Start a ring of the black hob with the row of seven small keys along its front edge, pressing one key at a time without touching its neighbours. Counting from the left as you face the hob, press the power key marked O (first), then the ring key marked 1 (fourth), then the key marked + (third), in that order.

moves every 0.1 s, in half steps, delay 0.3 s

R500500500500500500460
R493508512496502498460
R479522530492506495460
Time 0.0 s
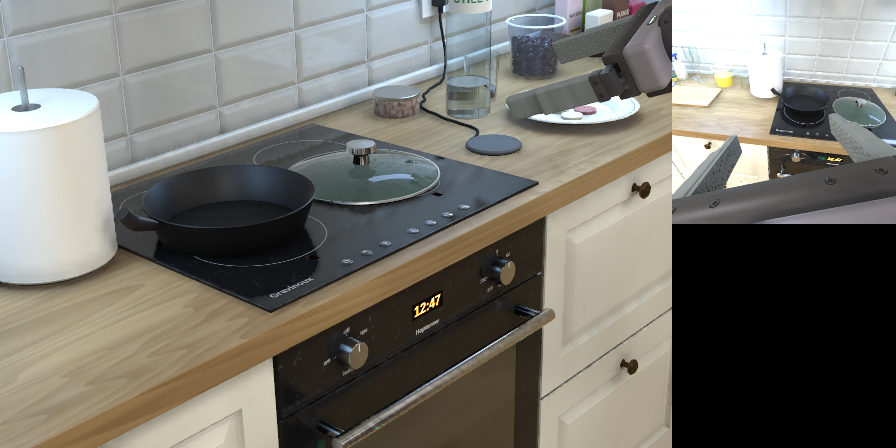C522 R544577529427537557552476582110e630482505

R468534550487512494500
R459544562483514492460
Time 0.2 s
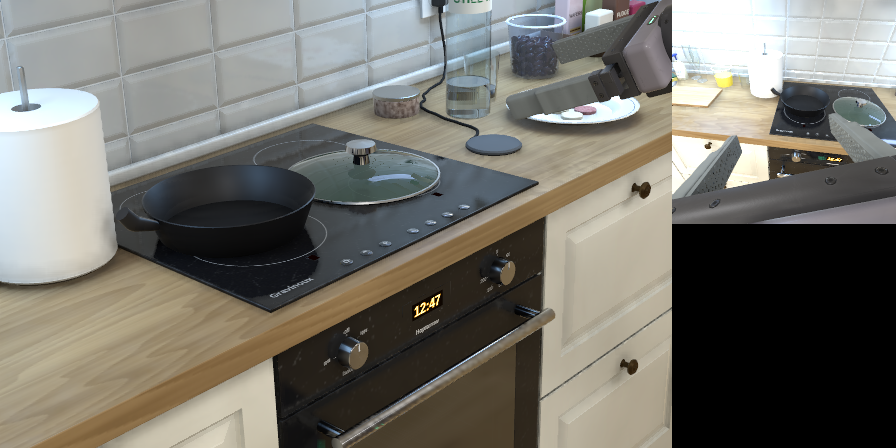C522 R544578529428539557553477582110e629482505

R455550570480514491460
R451554575480516491460
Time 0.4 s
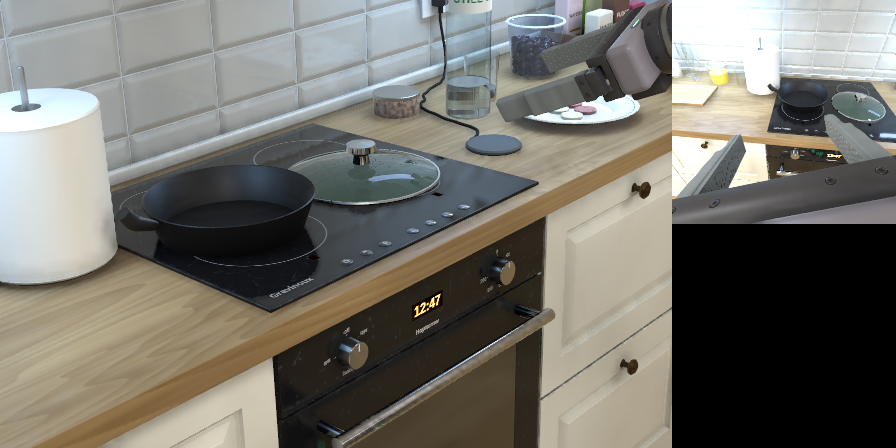C522 R540582535431543559556480580078e625484506

R449558576480516491461
R450558573480514491500
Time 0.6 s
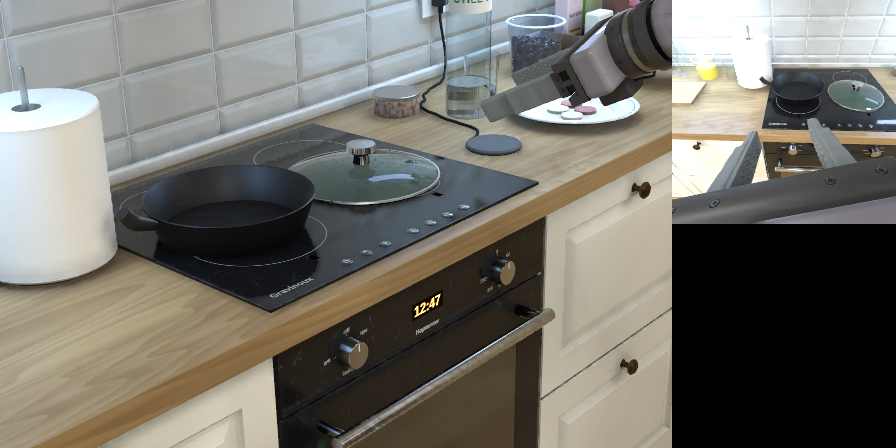C522 R535588543436549559560484578039e620486510

R451558575480514491500
R451558575481516493500
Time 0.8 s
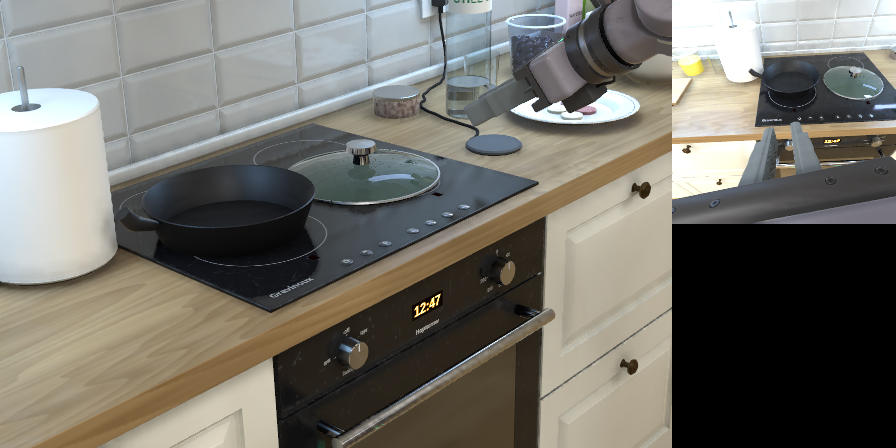C522 R529594551442556559564487575000e613489513

R450560573481516493500
R451562572480514491500
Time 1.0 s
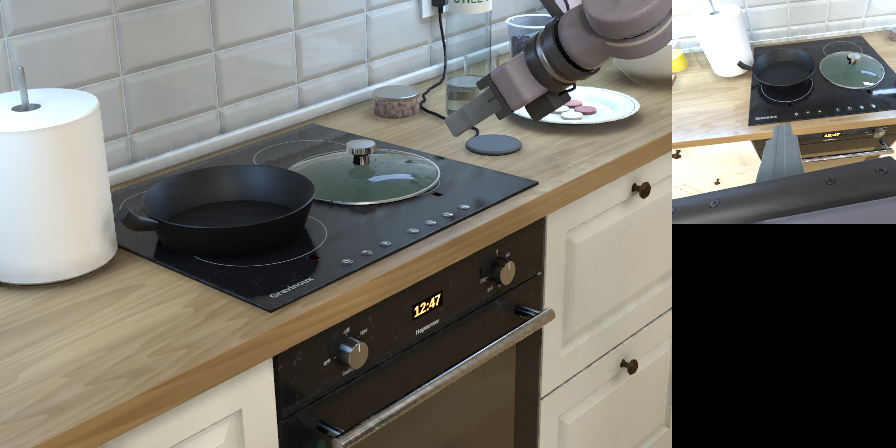C522 R524601560447562558568490572000e606494518

R453562571480514491500
R452562569481514493500
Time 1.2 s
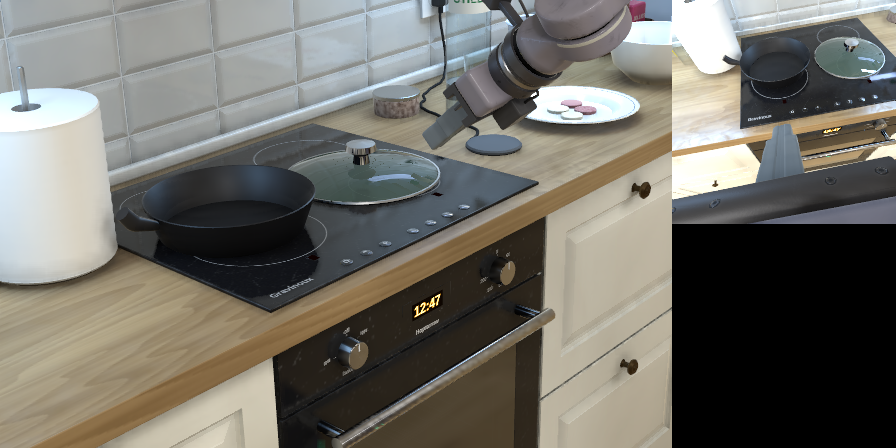C522 R518608568453568557573493568000e599499523

R451566568481514493500
R453568567481516493500
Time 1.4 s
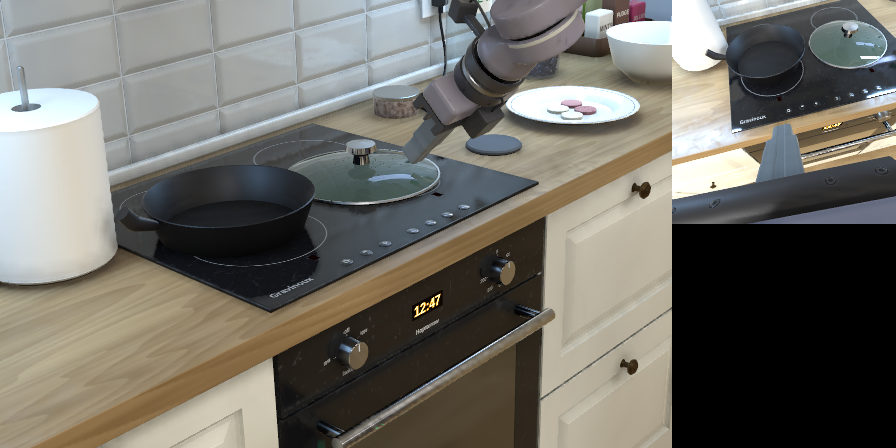C522 R513615576459574554577496564000e594506529

R453570564484514494500
R455574563488510496500
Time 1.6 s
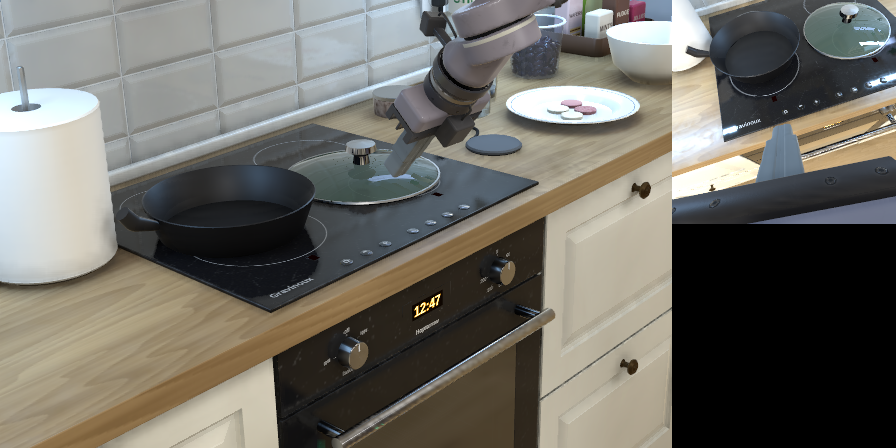C522 R508623584465579551580497560000e588514534

R459574558492504498500
R463570550
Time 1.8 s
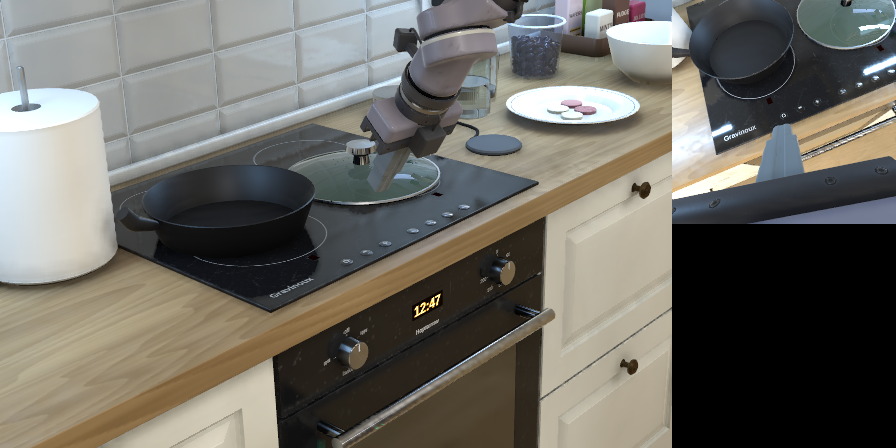C522 R503630591470583547584498555000e583525540

R470560538499500503500
R479546526
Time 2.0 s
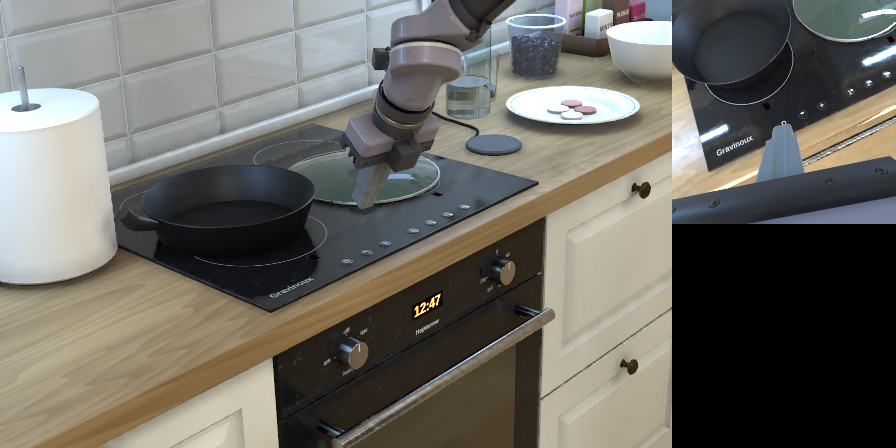C522 R498639598473585545585499553000e579537544

R488530515
hold
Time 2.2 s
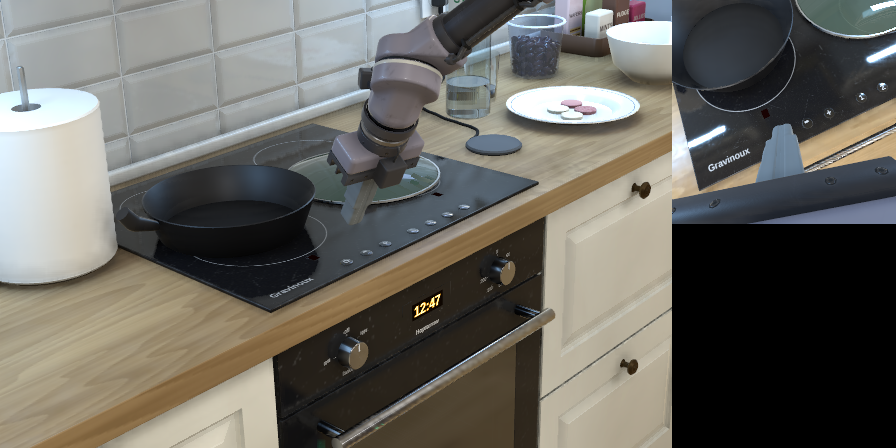C522 R495646602473586544585499553000e578547547

hold
R497504499
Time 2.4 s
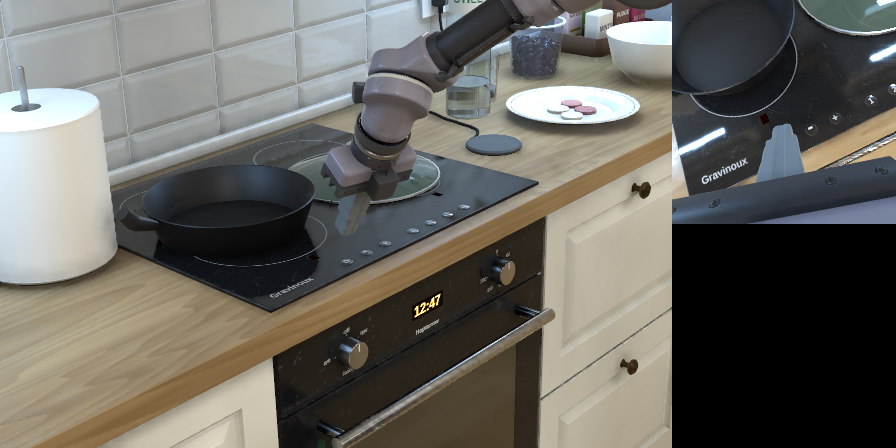C522 R494649604473585544585500553000e577552548

R496520501
R496534501501500502500
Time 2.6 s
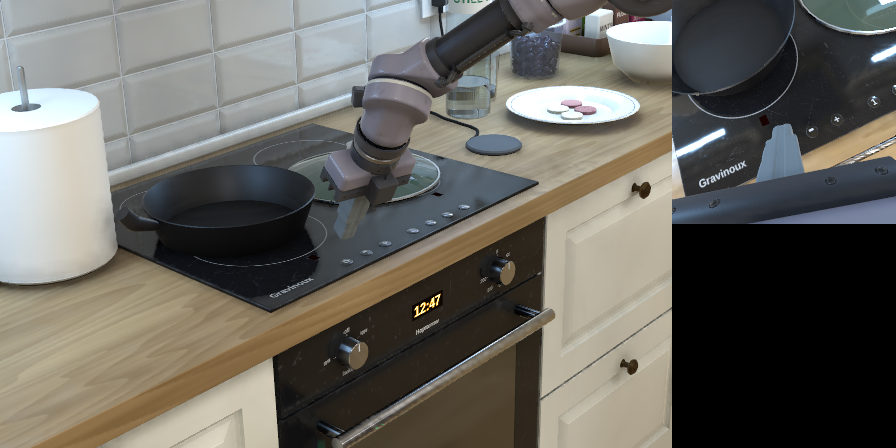C522 R494650604472585545585500553000e577553548

R497538502
R500536500
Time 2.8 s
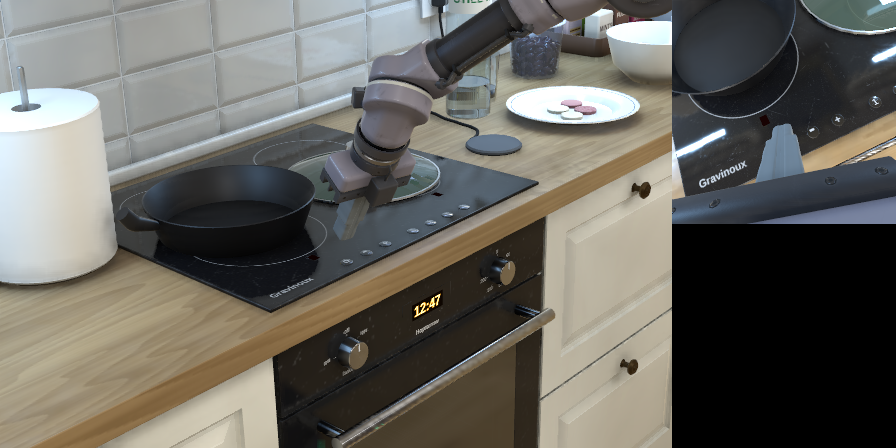C522 R493652604472585544585500553000e577555548

R500524500
R500510500
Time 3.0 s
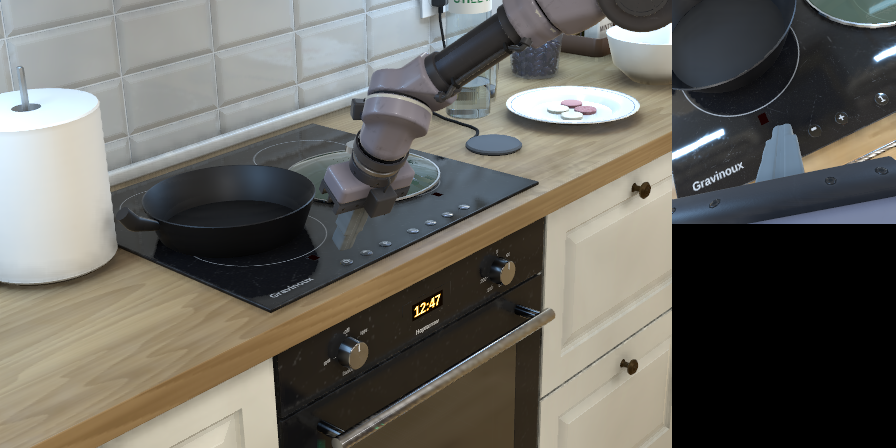C522 R493656604472585545585500553000e577559548

R500492500
R502476503
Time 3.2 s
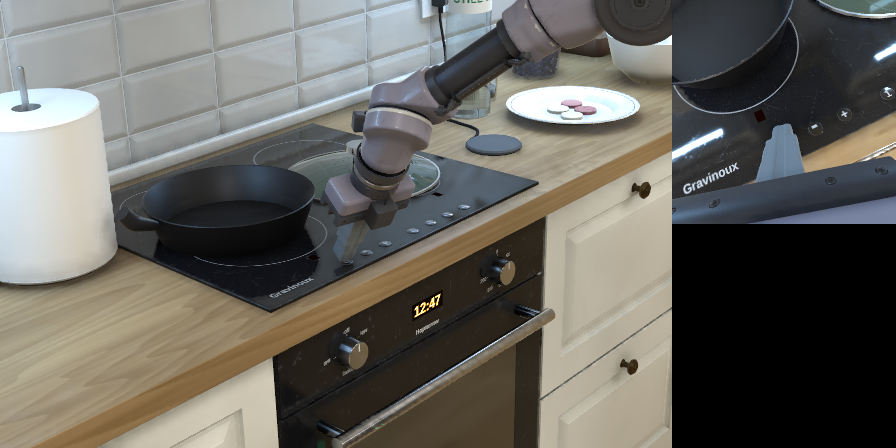C522 R493659604472585545585500553000e576561548

R520464520500504500500
R540464539500508500500
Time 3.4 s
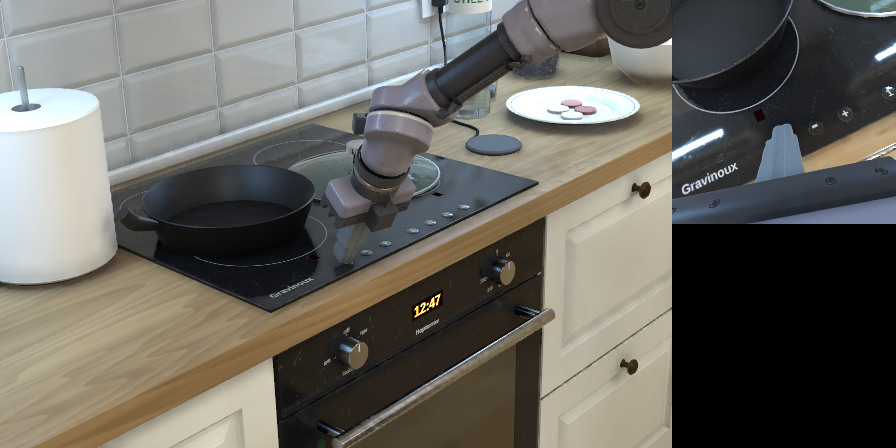C522 R493658604472585545585500553000e576560548

R555474555499512498500
R562486562499514498500
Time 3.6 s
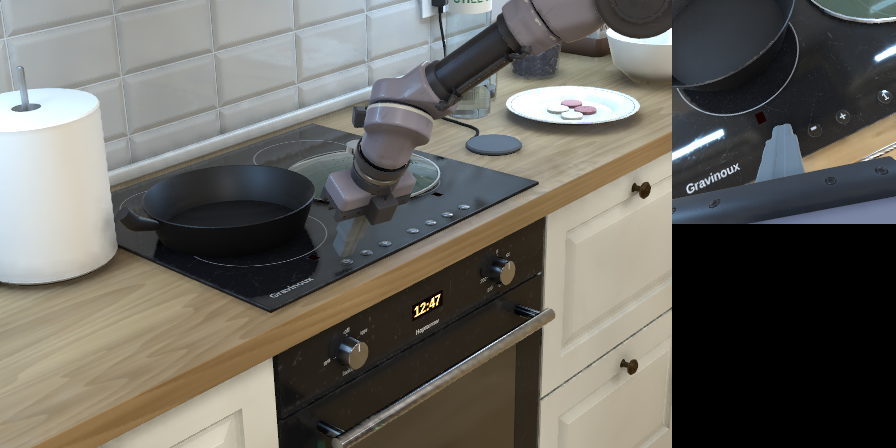C522 R495654606472584546586501552000e577555549

R564498566499514498500
R564508566499514498500
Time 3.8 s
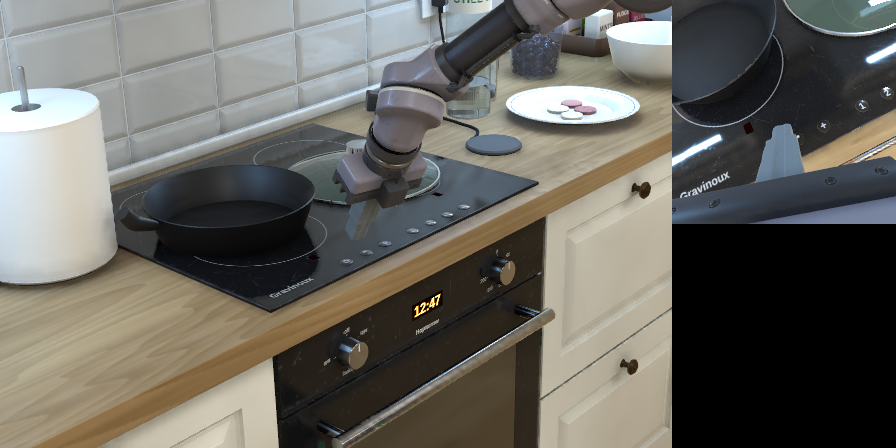C522 R501651612474585546588501548000e579550552

R559522557499514498500
R547530546499512498500
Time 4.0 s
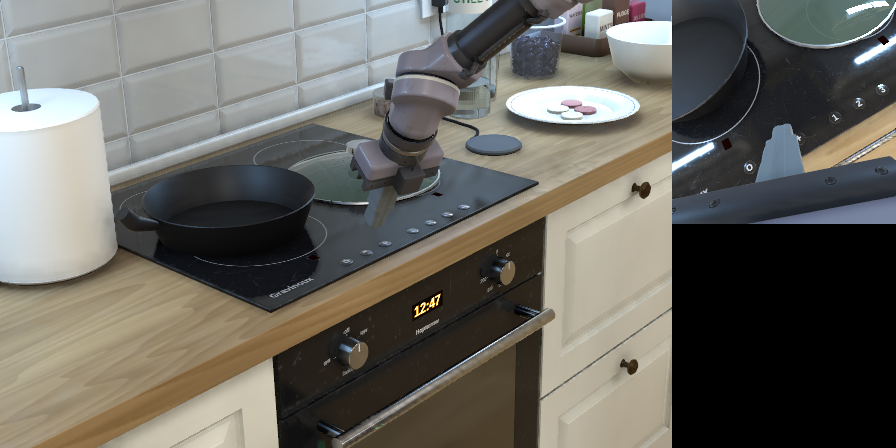C522 R508651619476585547590501544000e582547556

R526532526
R507528507
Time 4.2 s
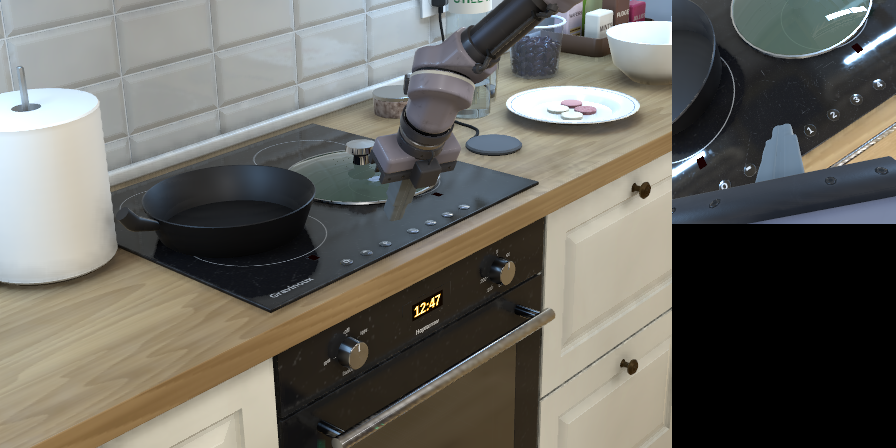C522 R515653626479585548592501539000e584548560

R500520500
R500508500
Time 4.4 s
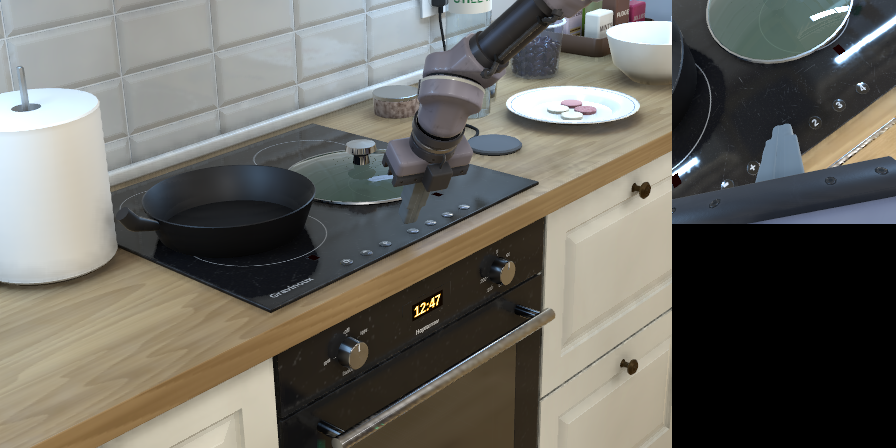C522 R518657629481586548593501536000e585550562

R500492500
R498476497
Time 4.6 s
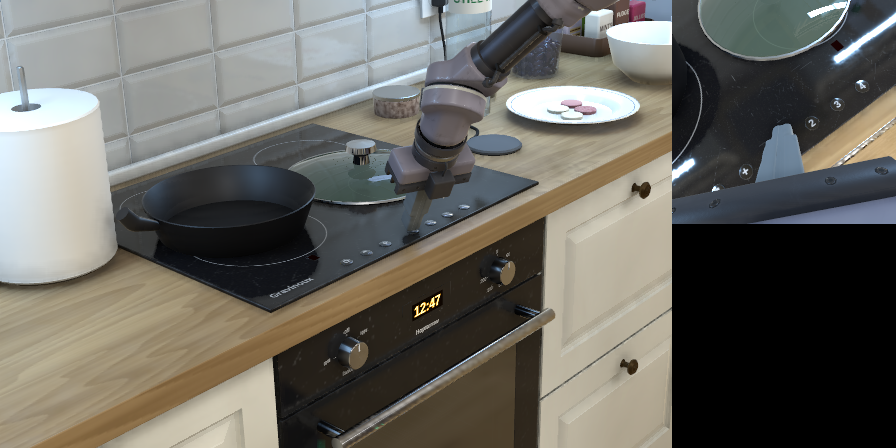C522 R518659629481586548593500536000e585552562

R479468478500496500500
R459472460501490502500
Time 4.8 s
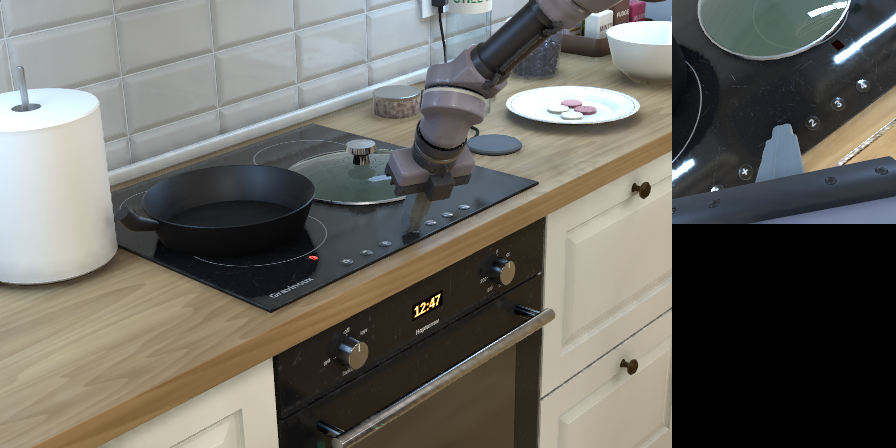C522 R518658629481585548593500536000e585551562

R452494452503490501500
R454518456500490500500
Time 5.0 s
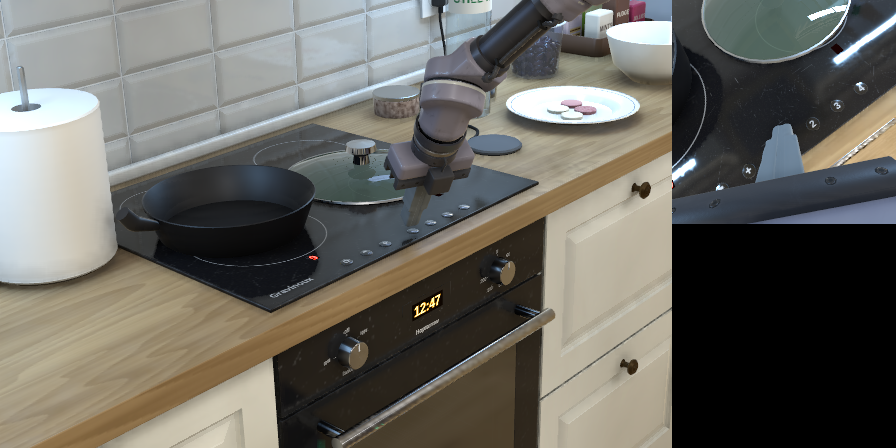C522 R516654627480585548593500538000e584549561

R474528474
R492528491500498500500
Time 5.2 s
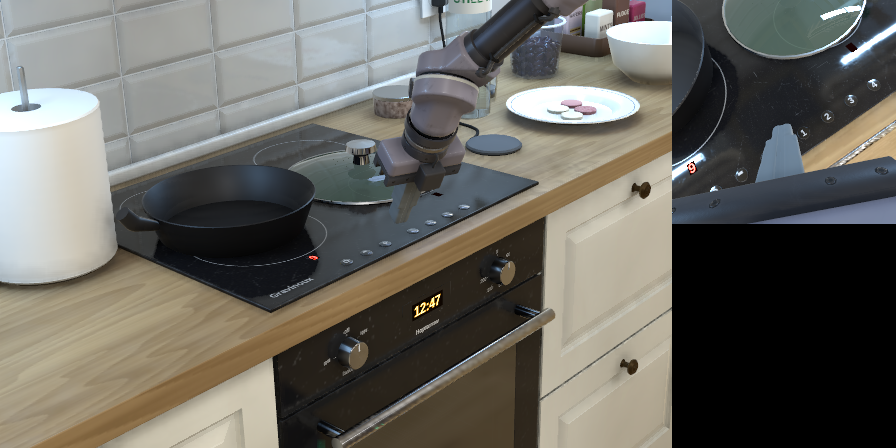C522 R511653622478585548591500541000e582549558

R500520500
R501512502
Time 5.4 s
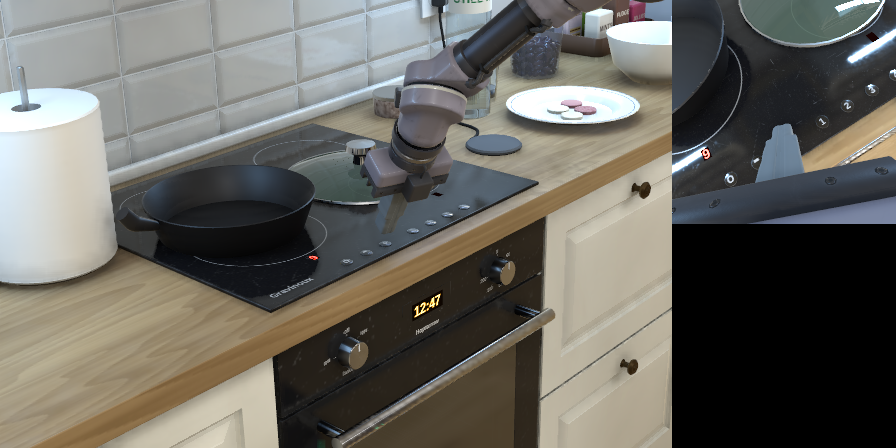C522 R507656619477585547590500543000e581553556

R501508502
hold
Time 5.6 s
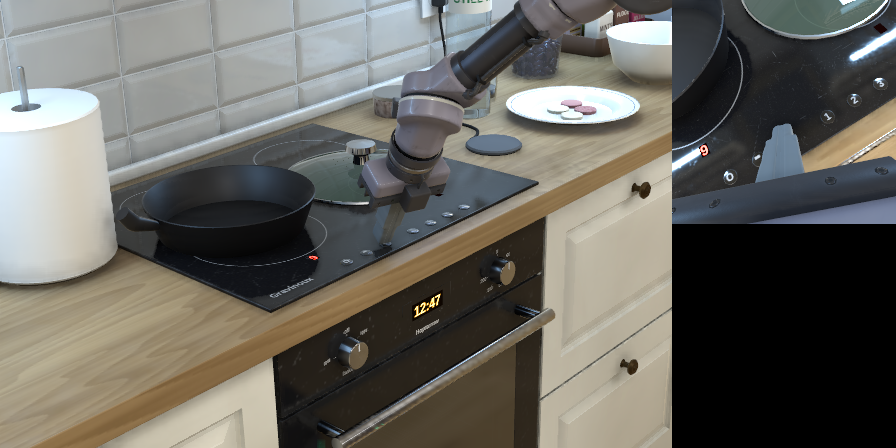C522 R507659618477585547590500544000e581555556

hold
R502484499
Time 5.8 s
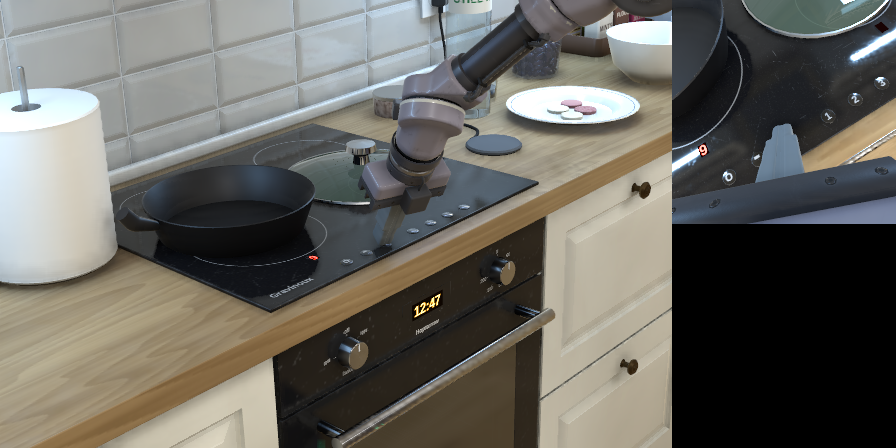C522 R507659618477585547590500544000e581555556

R507458496497500499540
R517426489496500498540
R530410483496500498540
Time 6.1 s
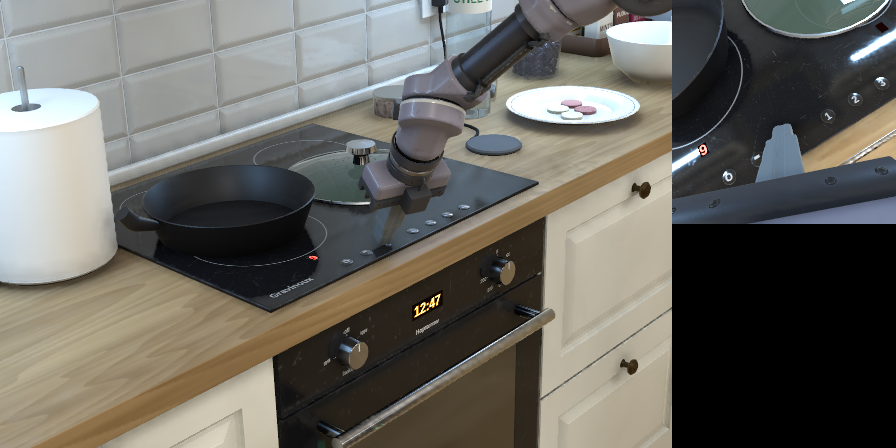C522 R507658618477585547590500544000e581553556

R539410475496500498540
R545414471497502495540
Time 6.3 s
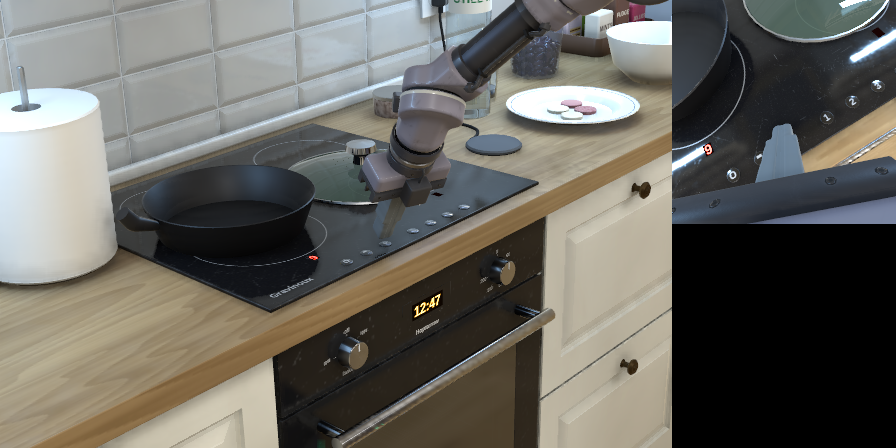C522 R508652618477585546590501544000e582545555

R547424469497502495540
R545434471496500498540
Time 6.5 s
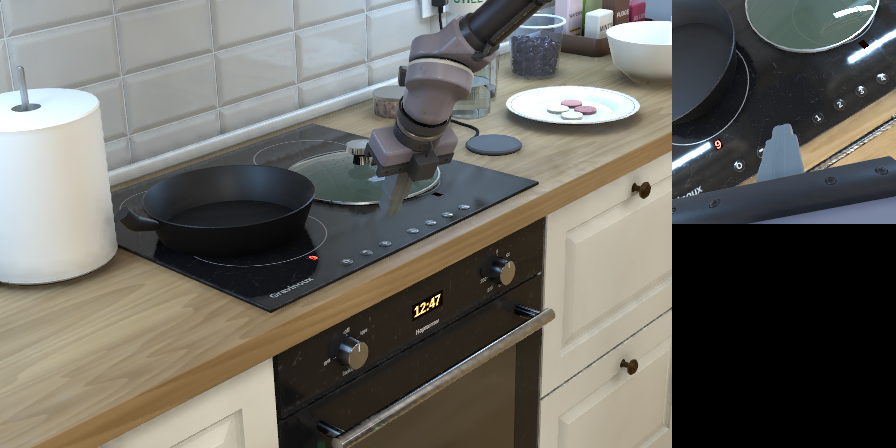C522 R512642615477586546590501544012e585533554

R538450478496500498540
R528466484498502497529
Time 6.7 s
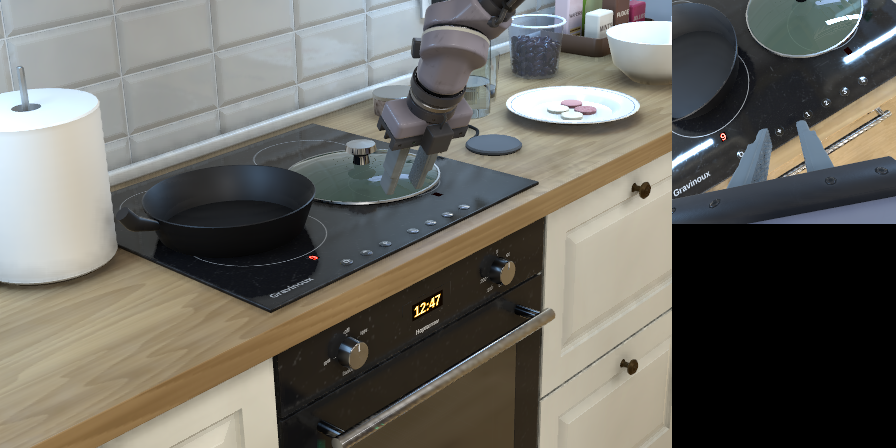C522 R517632612478586545590500544051e589523551

R513482491
R505494497
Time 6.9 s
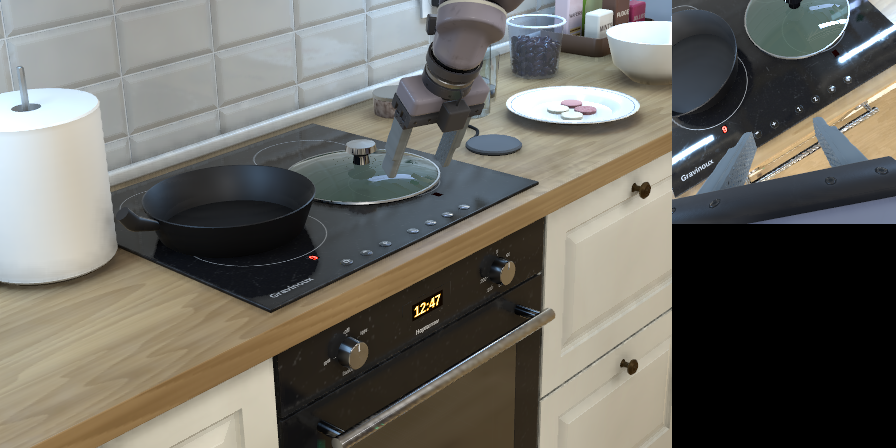C522 R521626609477587544590501544091e593516549

hold
hold
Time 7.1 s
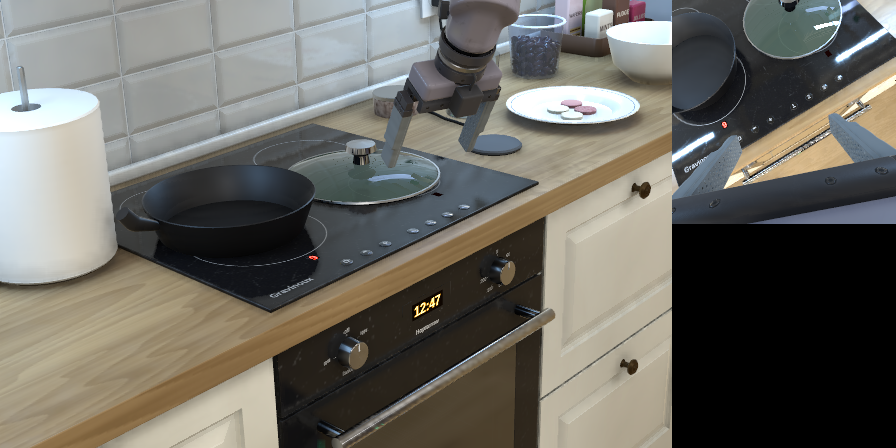C522 R524623607478587544590500544110e594514548

hold
hold
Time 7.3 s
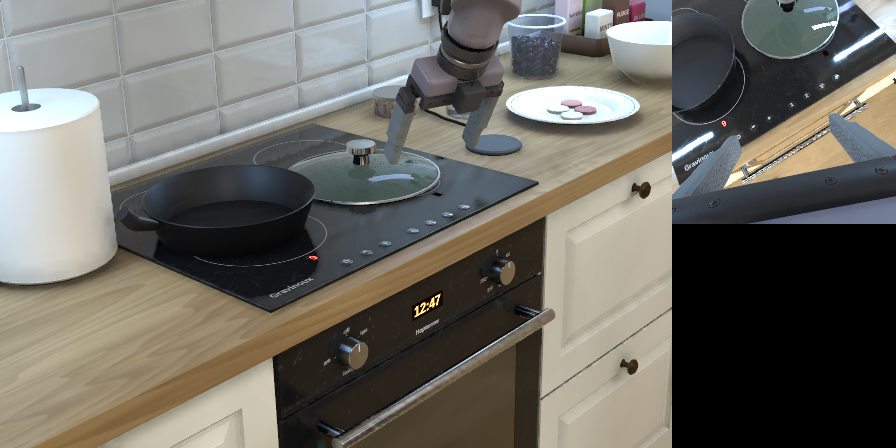C522 R524622607479587544590500544110e594513548

hold
hold
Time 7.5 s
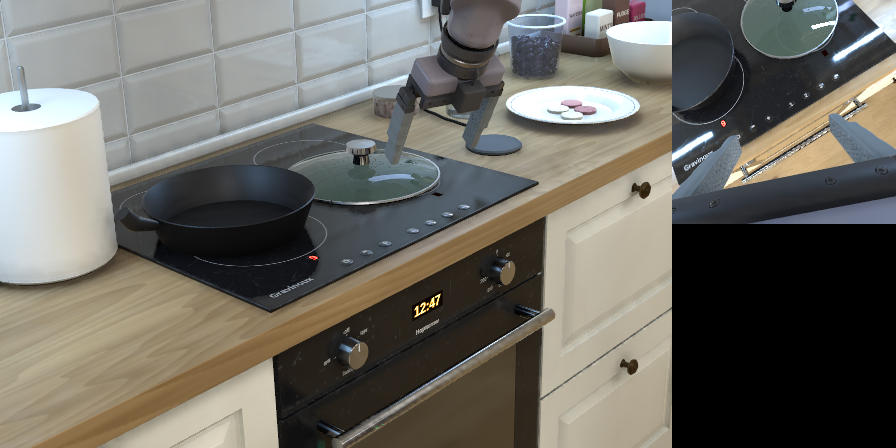C522 R524622607479587544590500544110e594513548

hold
hold
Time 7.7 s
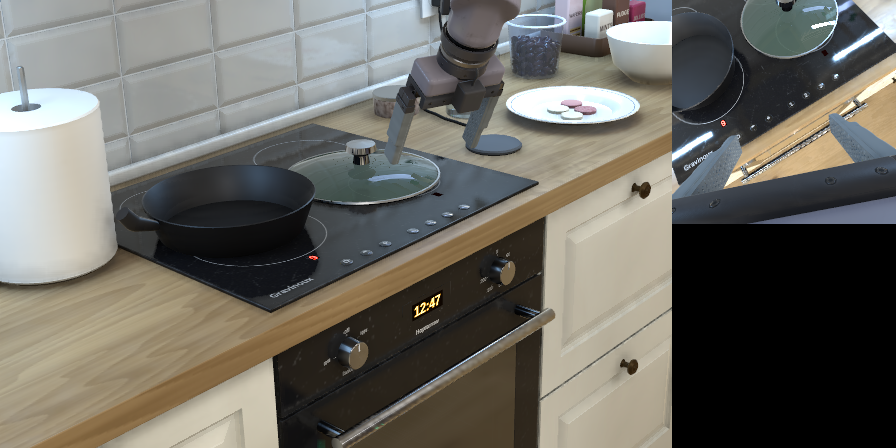C522 R524622607479587544590500544110e594513548

hold
hold
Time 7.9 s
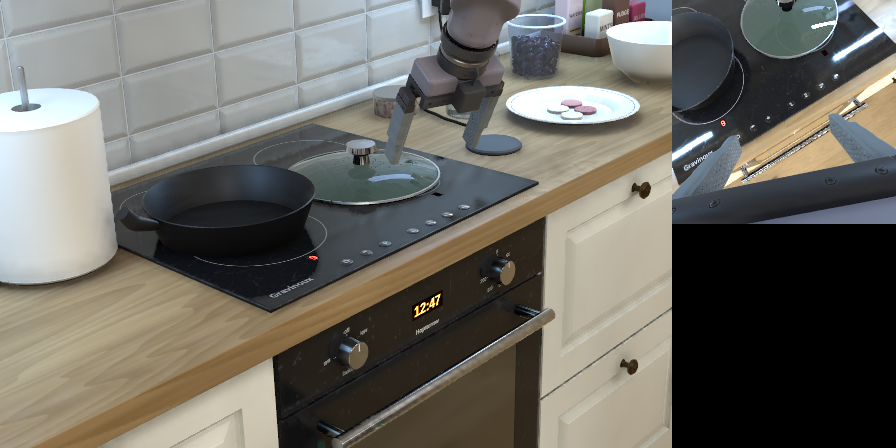C522 R524622607479587544590500544110e594513548

hold
hold
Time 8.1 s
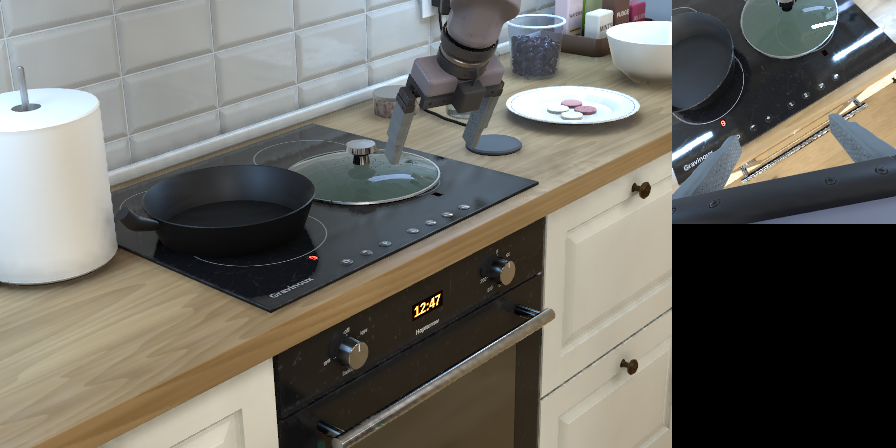C522 R524622607479587544590500544110e594513548

done
